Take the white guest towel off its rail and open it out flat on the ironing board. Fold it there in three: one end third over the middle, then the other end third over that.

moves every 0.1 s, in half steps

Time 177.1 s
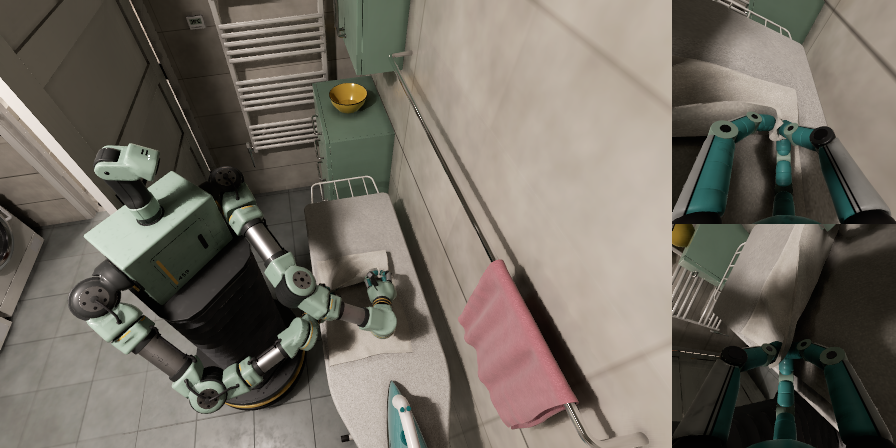C554 R480770382526554580510581442000t500492644i506505642m495506643e403743301 L528767397509540591558423528007t500499644i514489644m486491644e461710359

R500500488 L501496482
L500496488
R499500496
hold
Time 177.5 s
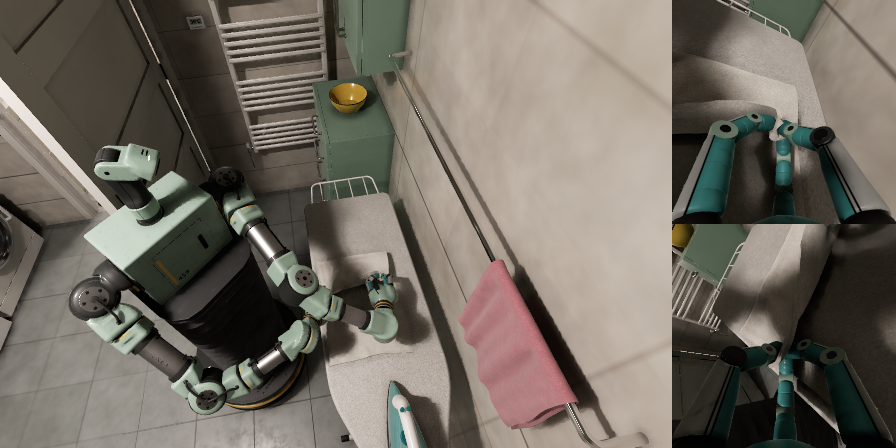C554 R480771381526554580510581442000t500492644i506505642m495506643e403743301 L529767394509540591558423528007t500499644i514489644m486491644e463711360

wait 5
R496498501
hold
hold
hold
Ri479486482 Li477516483
Rt500512492i486490489m514488488 Lt500489491i483513489m519512488
Rt500497499i501499499m499497499 Lt500510499i496505498m505503498
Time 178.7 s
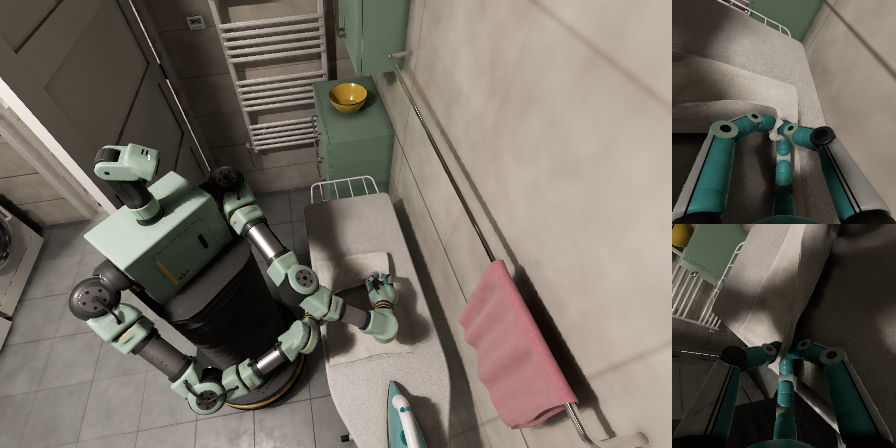C554 R480771381526554580510581442000t500492644i506505642m495506643e403743300 L529767394509540591558423528007t500500644i515489644m486492644e463711360

Rt500486503i513506504m487504504 Lt500522502i506499503m494496503
Rt500485503i515508504m485506504 Lt500524502i507496503m492493503
Rm487506504 Lt500520502i508495503m491493503
Rt500496500i505503501m494503501 Lt500507501i504498501m496497501
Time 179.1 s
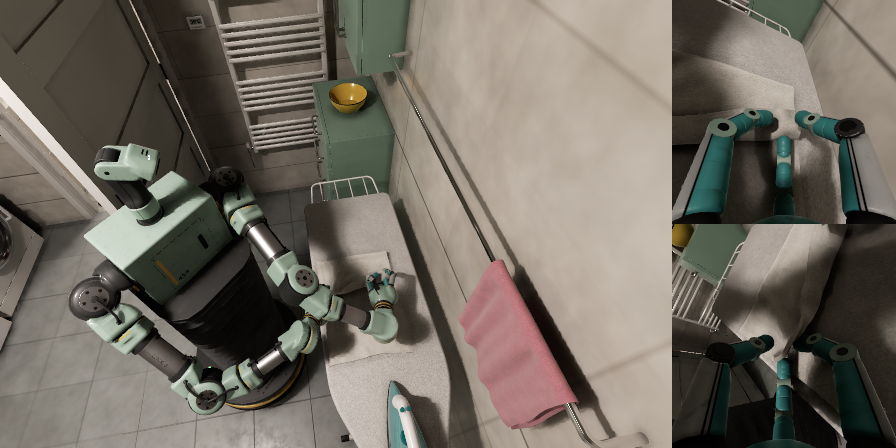C554 R480771381526554580510581442028t500477647i519511646m481511646e403743300 L529767394509540591558423528033t500525646i521488646m479488646e463711360

Lt500500501i501499500m499500500
R498496500t500501500 L496496499t500497500
R495496491 L500494490494500501500
R491496480 L504494476486500502500
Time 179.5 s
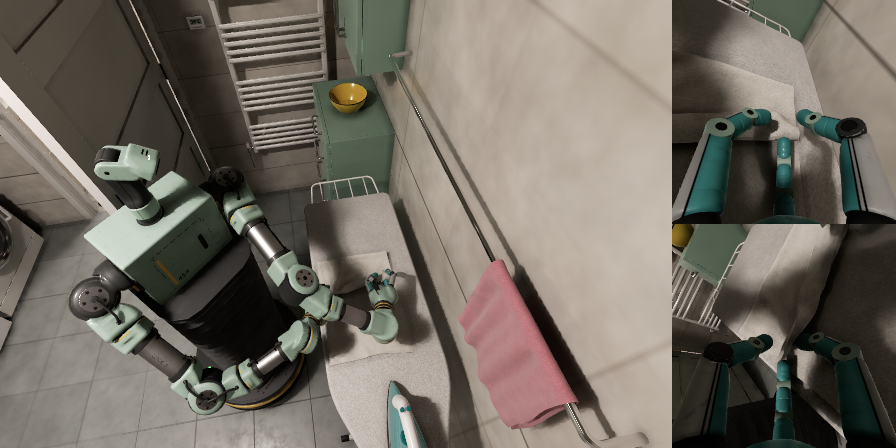C554 R480771380526554580510581442031t500477646i520512646m480512647e403743300 L529767394509541591558424529035t500525647i522487647m478487647e463711360

R488496465m501500500 L507492461475500502500
R484496454 L509492449469500503500
R483492446 L510488445463500502500
R481490444 L508486443459500503500
